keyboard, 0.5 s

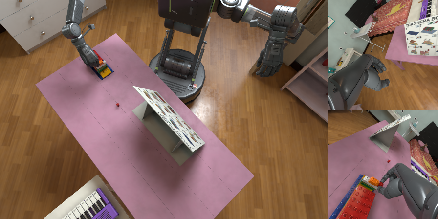R -366 1108 714, 1 100 0, 65 0 -76, 4, tips 16 33 124, 16 59 125, 7 45 63, -11 43 56, -22 42 51. L 430 814 513, 0 100 0, 8 0 100, 26, tips 15 -26 124, 21 -67 126, 4 -67 125, -12 -68 122, -28 -70 109. Base. Camera 1223, 2 93 37, 100 -3 0

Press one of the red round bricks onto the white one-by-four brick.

R> d2 f1 w2 x4
